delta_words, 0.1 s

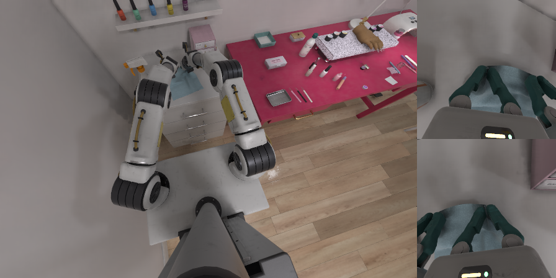R -145 628 712, -36 74 57, 85 0 53, 2. L -232 625 668, -27 75 61, 91 0 41, 2. Camera 675, 0 93 36, 100 0 0

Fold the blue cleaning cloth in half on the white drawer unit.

R right 4 up 9 near 6 tipaway 2 tipleft 1 close 2 L right 3 up 8 near 6 tipaway 2 tipleft 1 close 2
